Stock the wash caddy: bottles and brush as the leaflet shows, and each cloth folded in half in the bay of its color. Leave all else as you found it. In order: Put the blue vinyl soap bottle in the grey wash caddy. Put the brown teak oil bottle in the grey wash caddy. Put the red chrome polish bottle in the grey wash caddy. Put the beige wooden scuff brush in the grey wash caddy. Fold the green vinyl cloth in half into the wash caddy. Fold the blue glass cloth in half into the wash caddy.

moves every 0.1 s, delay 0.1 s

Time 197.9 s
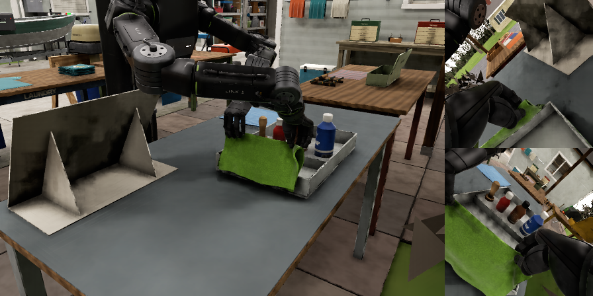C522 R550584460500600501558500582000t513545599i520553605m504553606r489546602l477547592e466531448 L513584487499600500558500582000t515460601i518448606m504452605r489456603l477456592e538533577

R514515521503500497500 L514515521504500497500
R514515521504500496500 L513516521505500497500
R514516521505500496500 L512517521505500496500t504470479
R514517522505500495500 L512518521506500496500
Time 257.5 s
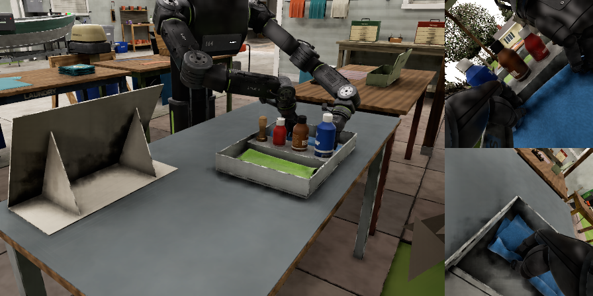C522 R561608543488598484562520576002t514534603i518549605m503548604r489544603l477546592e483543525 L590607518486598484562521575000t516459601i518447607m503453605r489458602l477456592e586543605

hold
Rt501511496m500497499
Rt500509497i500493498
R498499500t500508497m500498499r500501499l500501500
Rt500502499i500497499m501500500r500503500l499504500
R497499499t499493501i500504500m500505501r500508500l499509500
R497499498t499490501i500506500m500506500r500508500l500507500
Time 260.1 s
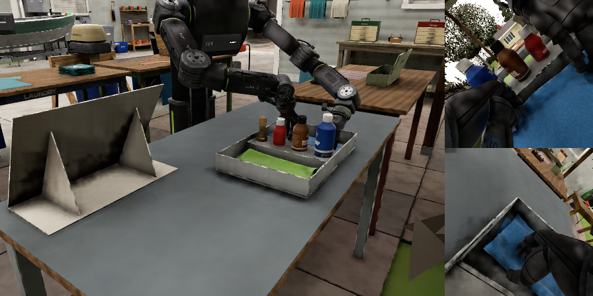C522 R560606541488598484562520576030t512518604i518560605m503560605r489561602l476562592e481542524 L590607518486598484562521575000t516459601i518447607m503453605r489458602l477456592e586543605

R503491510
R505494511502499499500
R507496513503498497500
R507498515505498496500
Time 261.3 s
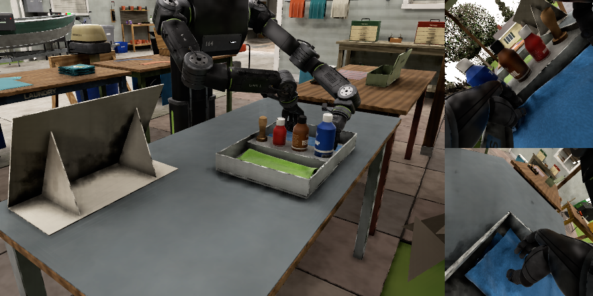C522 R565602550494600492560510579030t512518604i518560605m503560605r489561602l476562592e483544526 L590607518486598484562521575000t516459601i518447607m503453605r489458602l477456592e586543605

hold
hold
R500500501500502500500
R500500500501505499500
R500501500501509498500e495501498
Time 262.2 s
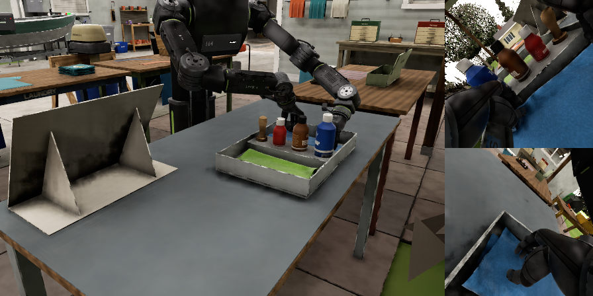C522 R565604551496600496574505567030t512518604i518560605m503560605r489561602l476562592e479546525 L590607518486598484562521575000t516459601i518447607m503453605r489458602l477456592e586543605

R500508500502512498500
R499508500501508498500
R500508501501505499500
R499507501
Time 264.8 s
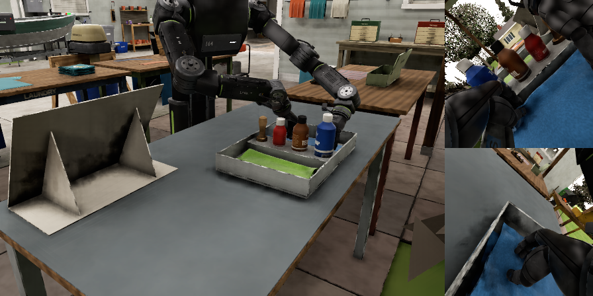C522 R562609548496600496575506566031t512518604i518561605m503561606r489561602l476562592e476548525 L590607518486598484562521575000t516459601i518447607m503453605r489458602l477456592e586543605

R495499496499496501500
R496499496499497501500
R497500498499498501500t500503500m500499500r500495500l500496500
R497499499t501508499i500497500m500498500
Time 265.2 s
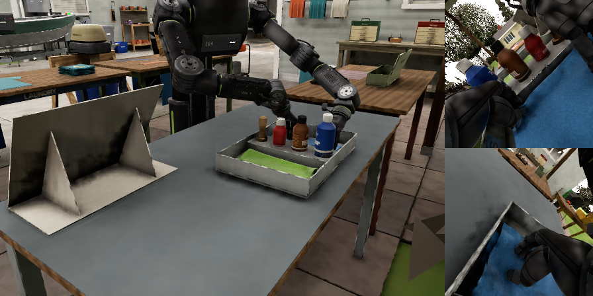C522 R560609546495600494572508569030t512518604i518561605m503561605r489561602l476562592e476547525 L590607518486598484562521575000t516459601i518447607m503453605r489458602l477456592e586543605

Rt501513497i499494499m500497499
Rt501510498m500497500r500498500l500498500
Rt500503500i500498500r500497500l500497500
Rt500498501
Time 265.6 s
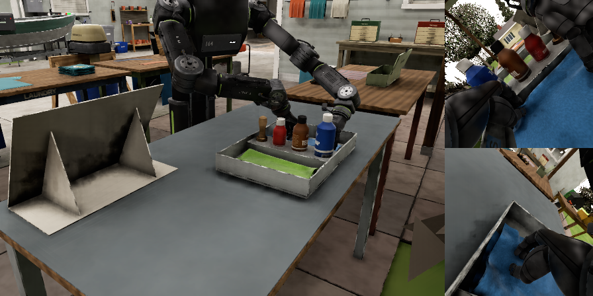C522 R560609546494600494572508569015t513529602i517556604m503558604r489556602l476558592e476547524 L590607518486598484562521575000t516459601i518447607m503453605r489458602l477456592e586543605

Rt499496501m500499500r500497500l501497500
Rm500498500l501497500
Rt500497501r500498500
R500500501t500497501i500501501m500500501
R501500501 L499498501
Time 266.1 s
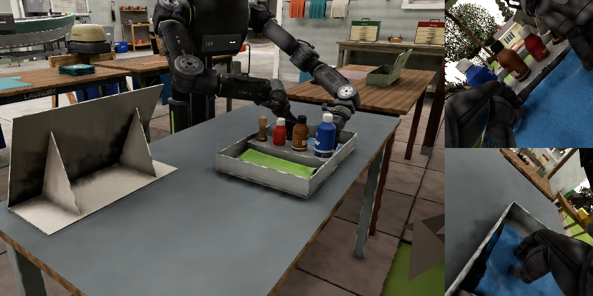C522 R560609546494600494572508569019t513525604i518556605m503556605r489552602l477553592e476547524 L590607518486598484562521575000t516459601i518447607m503453605r489458602l477456592e586543605

R502500502m500499500
R503500502r500499500l500499500 L500499500
R504500503500501500500i500499500 L500499500
R505500503
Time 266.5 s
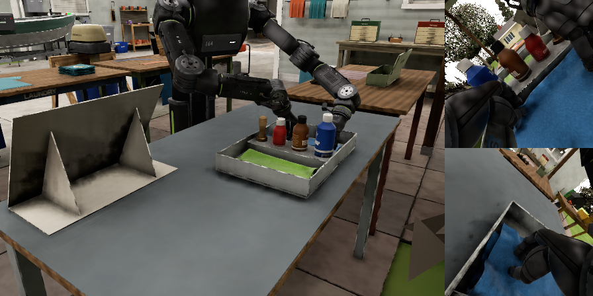C522 R561609546494600494572508569019t513524604i518556605m503555605r489551602l477553592e477547525 L590607517485598484562521575000t516459601i518447607m503453605r489458602l477456592e585543604

R506500504 L500499501
R506500504500501500500t500501500i500501500 L500499501
R506500505 L501499501
R506499504500501500500 L500499500
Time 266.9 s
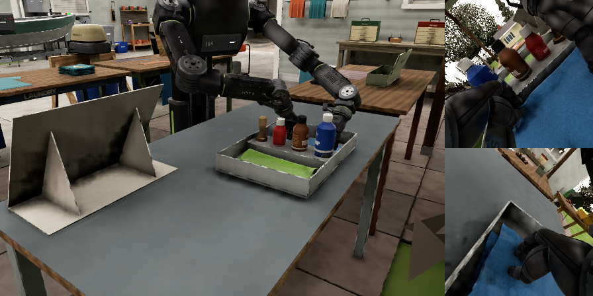C522 R563609547494600494572508568018t513524604i518555605m503555605r489551602l477552592e479547526 L591607517486598484562521575000t516459601i518447607m503453605r489458602l477456592e585543603

R505499504500501500500
R504499503 L499499500
R503500503
hold
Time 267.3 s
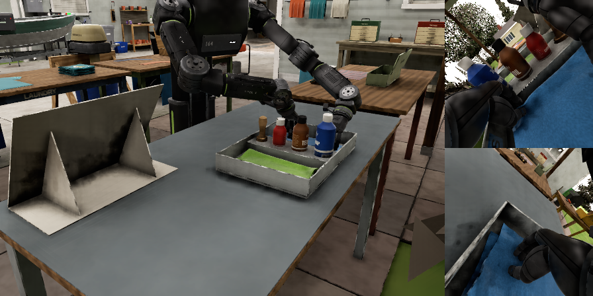C522 R565609548494600494573508568018t513524604i518555605m503555605r489551602l477552592e480547527 L591607517485598484562521575000t516459601i518447607m503453605r489458602l477456592e584542602

R501500502
hold
hold
hold
R499498501
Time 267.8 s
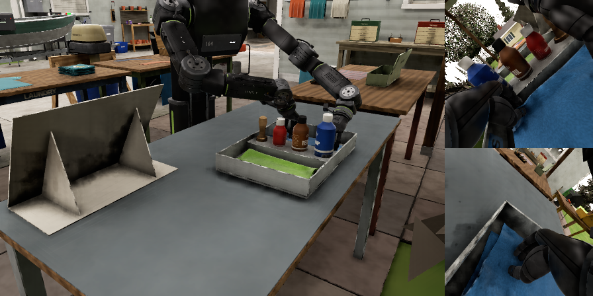C522 R565609549494600494573508568018t513524604i518555605m503555605r489551602l477552592e481547527 L591607517486598484562521575000t516459601i518447607m503453605r489458602l477456592e584542602

R499497501500501500500
R499493501
R499491501499501499500
R498488501499501499500t500496500i500502500m500503500r500507500l500506500
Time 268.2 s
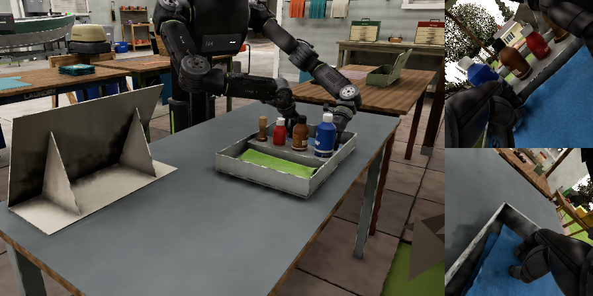C522 R565608549494600494574508567018t513525604i518556605m503555605r489551602l477552592e481547527 L591607517486598484562521575000t516459601i518447607m503453605r489458602l477456592e584542602

R497488501i500503500m500504500r500508500l500507500e498493494
R496489502500499500500t500491500i500508500m500508500r500512500l500511500
R494490505499496501500t500497500i500502500m500502500r500504500l500505500
R493492509499493502500t500494500i500506500m500506500r500506500l500507499
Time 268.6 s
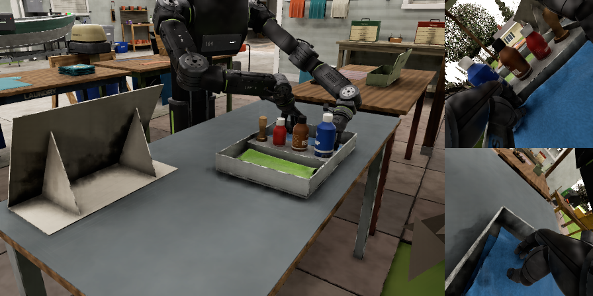C522 R565604549495600494574508567030t513518604i518561605m503561605r489561602l477562592e480545525 L591607517486598484562521575000t516459601i518447607m503453605r489458602l477456592e584542602

R492493512498490502500t500497500i500502500m500502500r500502500l500503499
R492495513498489503500t500492500i500507500m500508500r500507500l500508500
R492496513498490502500t500498500i500502500m500502500r500502500l500502500
R493498511499492502500t500494500i500506500m500506500r500507500l500506500
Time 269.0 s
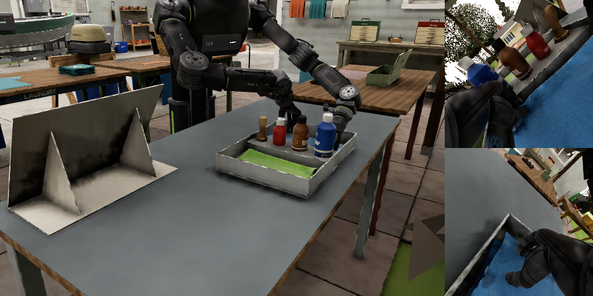C522 R562602552493599491566511574041t513512604i518566605m503567605r489566602l477569592e480544524 L591607517486598484562521575000t516459601i518447607m503453605r489458602l477456592e584542602

R495499509499494501500t500490500i500510500m500510500r500510500l500507499
R497499505t500485500i500515500m500515500r500515500l500511498
Rt500485500i500514500m500514500r500514500l500510497
Rm500509500l500507497
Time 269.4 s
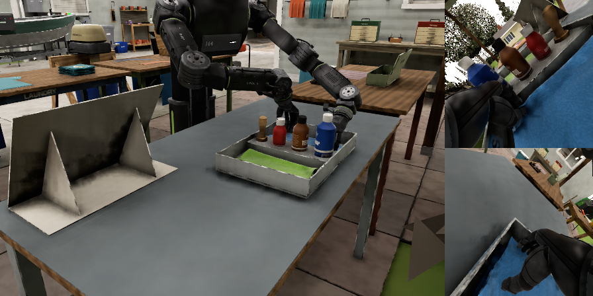C522 R561602555493599489561513578072t513497605i518582606m503581605r489582603l477580590e481543524 L591607517486598484562521575000t516459601i518447607m503453605r489458602l477456592e584542602

Rl500505498
hold
hold
R499500502i500501500m500501500r500501499
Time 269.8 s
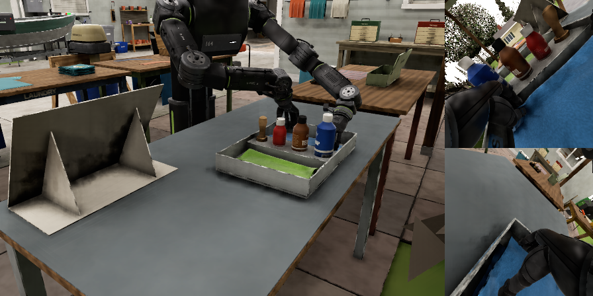C522 R561602555492599489561513578080t513493604i518585605m503585605r489586603l477585587e481543524 L591607517486598484562521575000t516459601i518447607m503453605r489458602l477456592e584542602

R498500503t500498499i500502499m500502500r500503499l500502499
R497502505501500500500
R497503507t500497499i500503499m500502500l500502499
R496505510m500502500r500502500
R496506511501499500500t500499500i500503499m500501500r500501500
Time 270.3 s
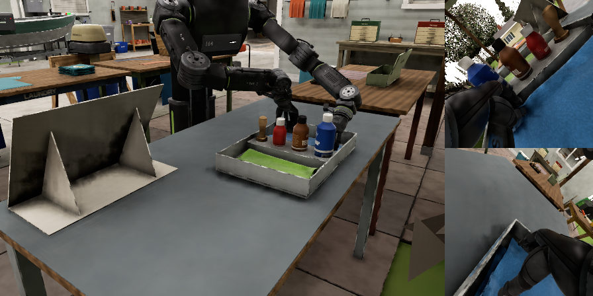C522 R560603556492599490561513578081t512491603i518586605m503588605r489588602l477587586e481544525 L591607517486598484562521575000t516459601i518447607m503453605r489458602l477456592e584542602

R496507509t500499500i500502499m500502500r500501500
R497507506m500501500
R498508503
R499509501
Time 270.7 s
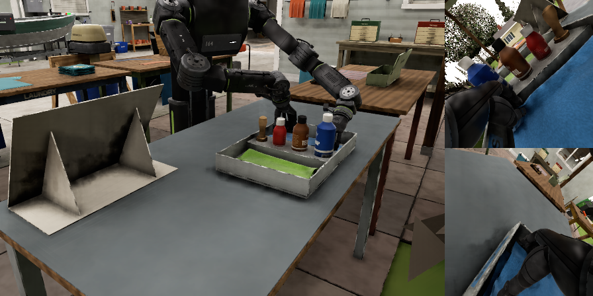C522 R559605559492599491560512579081t512489603i518586605m503589605r489590602l477587586e480545525 L591607517486598484562521575000t516459601i518447607m503453605r489458602l477456592e584542602

R499510500
R499509499
R499506500
R500504500
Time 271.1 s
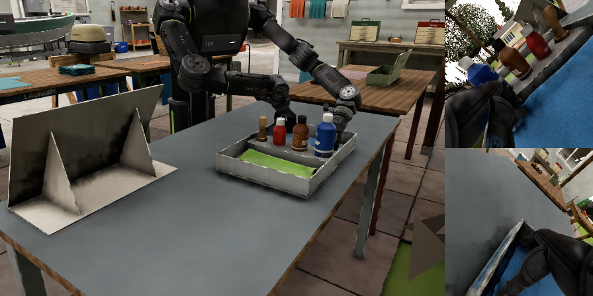C522 R559608559492599491560512579081t512489603i518585605m503590605r489590602l477587586e480547527 L591607517486598484562521575000t516459601i518447607m503453605r489458602l477456592e584542602

hold
Ri500505498
R499501500
Ri500506498
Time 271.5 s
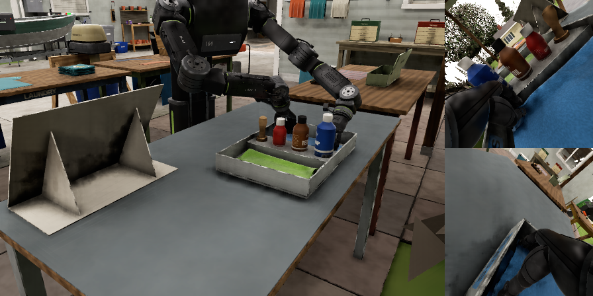C522 R559609559493599491560511579081t512489603i518586605m503589605r489590602l477587586e480547527 L591607517486598484562521575000t516459601i518447607m503453605r489458602l477456592e584542602

Ri500506498
hold
hold
Ri500499500
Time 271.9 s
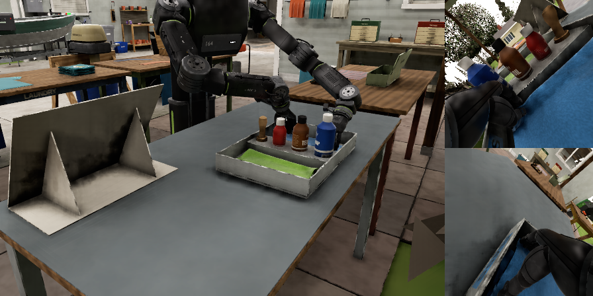C522 R559609559493599491560511579081t512489603i518591603m503589605r489590602l477587586e480547527 L591607517486598484562521575000t516459601i518447607m503453605r489458602l477456592e584542602

R498501500i500498501m500501501
R497501499499499501500i500498501
R497501497499498501500
R496501496499497501500
R496501494499497501500
R495501494499497501500
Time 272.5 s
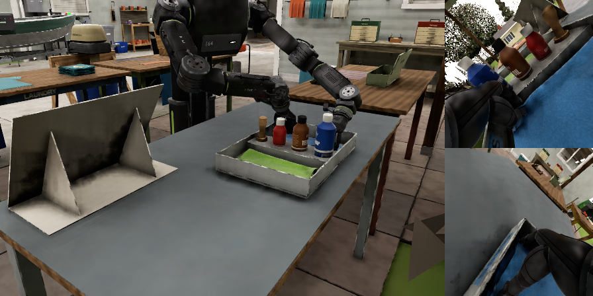C522 R559608558493599491558511580081t512489603i518590604m503592605r489590602l477587586e480547526 L591607517486598484562521575000t516459601i518447607m503453605r489458602l477456592e584542602

R494501494499497501500m501497500
R494501495500497501500m501496500
R494502495500497500500m500495500
R495501496500497500500m500496501
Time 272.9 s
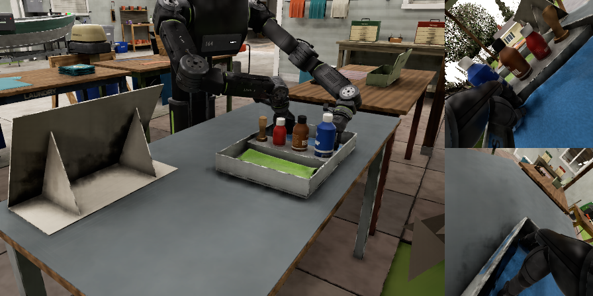C522 R558609556493599491556512582081t512489603i518589604m504592605r489590602l477587586e479547526 L591607517486598484562521575000t516459601i518447607m503453605r489458602l477456592e584542602

R495501497499497500500
hold
R497501499
Rm500497501
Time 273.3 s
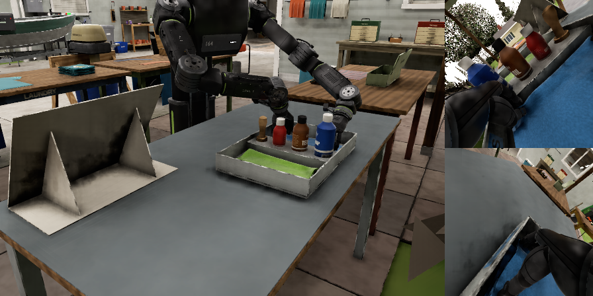C522 R557609555494599491553511584081t512489603i518589604m503590605r489590602l477587586e478547525 L591607517486598484562521575000t516459601i518447607m503453605r489458602l477456592e584542602

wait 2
R498500499m501496501 Lt502472481i498527487m501510494
R498498499 Lt500486493i498518493m500505497r500497500l500497500
R498497499 Lt497506501i499506497m500499499r500493500l500492500
R498495500 L498498501t497511503i500504499m500498500r500493500l500494500
R499493501 Lt497517503i501500499m501494501r500492500l500493500
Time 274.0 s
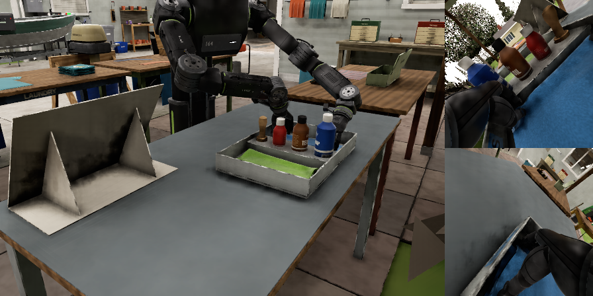C522 R556608554494599490553512584081t512489603i518589604m504587606r489590602l477587586e478546525 L591607517486598484562521575000t515463602i517448606m503452605r489453602l477451592e584542602

R499491502m500501500 L498498501t497513502i500500499m500496501r500496500
R499489502m499502500 Lt499512500i500495499m500494500r500493500l500493500
R499488501m499503499 Lt500502500i500498500m500499500r500498500l500497500
R500487500 Lt501503500i500494500m500494500r500494500l500494500
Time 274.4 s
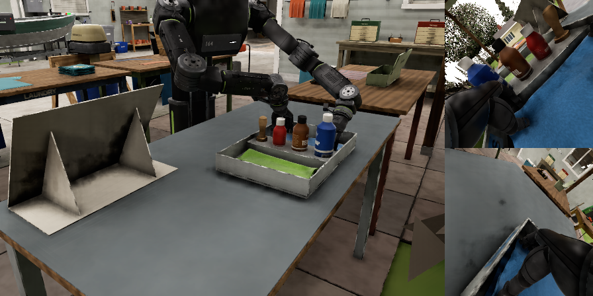C522 R556605555493599490553512584081t512489603i518589604m503588606r489590602l477587586e478545524 L591607517486598484562521575019t512478604i518446605m503447605r489446602l477444592e584542602

R500487500 Lm500493500
R500489501 Lt500502500m500492500
R499492501 L497498500m500492501
R499495500 Lm500492501
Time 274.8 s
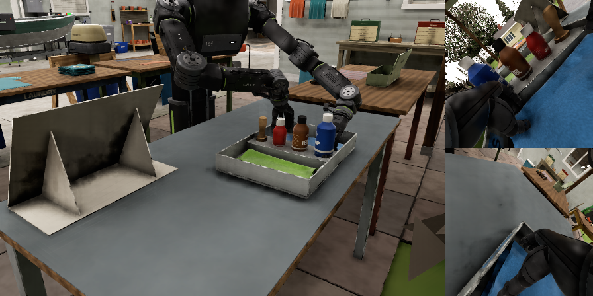C522 R556602555493599490553512584081t512489603i518589604m503590605r489590602l477587586e478544523 L591607517486598484562521575024t513479604i518442605m504445604r489442602l477440592e584542602

R499497500
Lm500491502
Lt500501500
Lm499490502
Lm499490502
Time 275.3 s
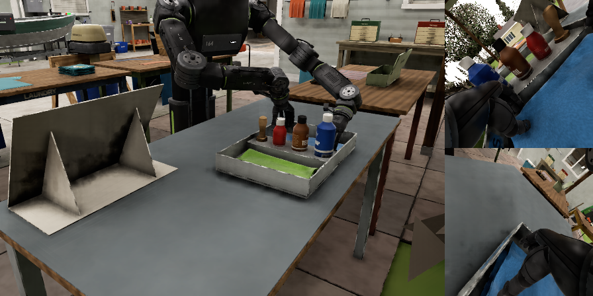C522 R556601555493599490553512584081t512489603i518589604m503590605r489590602l477587586e478543523 L591607517485598484562521575025t513480604i518442605m504444604r489441602l477440592e584542602

Lm499489502
hold
R498500499 Lm499488503
hold
hold
Lm499488502
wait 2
R499499500t500502501i500499501m500499501r501497500l500499501 L496498499
R500500502500499500500t500507502i500496501m500497500r501494500l500496502
R502501504t500505501i500496501m500494500l500497502 L496497499m499487501
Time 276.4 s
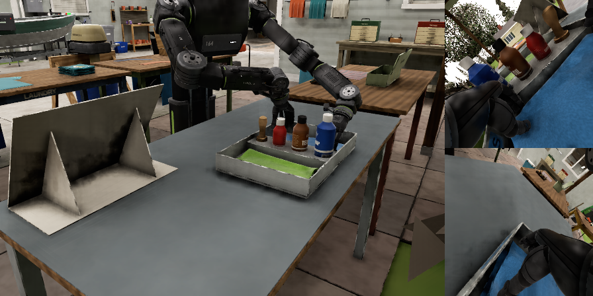C522 R556601555493599490553512584081t512490603i517588605m503589605r490588602l477587586e478543523 L591607517485598484562521575026t513480604i518442605m503442605r489441602l477440592e584542602

R503502507499498500500t500507501i500492501m500490500r500492500l500494503 L496495499
R504503508t500510500i500488500m500488500r500489500l500493503 L496494500
R504504509499498501500t500511500i500489500m500488500r500487500l500491503 L496493500
R505504509t500509500i500490500m500488500r500487500l500491502e512499505 L497493499
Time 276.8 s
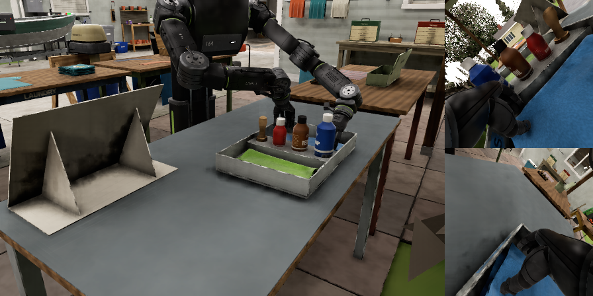C522 R558602557493599489552513585062t512502605i517576606m503577605r490576602l477579590e480544524 L591606517486598484562521575026t513480604i518442605m503441605r489441602l477440592e585542603

R505504510499499501500t500510500i500489500m500488500r500488500l500489501 L497493499m500489502
R504504508499499500500t500510500i500489500m500488500r500489500l500487500 L498494500
R503505507t500509500i500489500m500495500r500495500l500490500 L498493501m500495501
R502504506t500509500i500494500m500495500r500496500l500495500 L499492502m500497501
